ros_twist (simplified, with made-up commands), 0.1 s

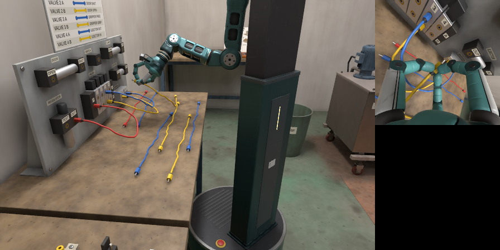R 371 321 983, 57 53 -62, 79 -56 25, 11, tips 0 -16 136, 8 5 134, -14 8 136. Base. Camera -690 864 1290, 71 -56 -42, -62 -78 -2

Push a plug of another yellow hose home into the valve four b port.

twist: {linear: {x: 0.016, y: 0.061, z: -0.062}, angular: {x: 0.29, y: 0.22, z: 0.18}}
gripper: {position: 0.000}
thumb: {thumb_x: 0.000, thumb_y: 0.000, thumb_z: 0.000}
index: {index_x: 0.000, index_y: 0.000, index_z: 0.000}
middle: {middle_x: 0.000, middle_y: 0.000, middle_z: 0.000}
cmd_vel: {linear: {x: 0.000, y: 0.000}, angular: {z: 0.00}}
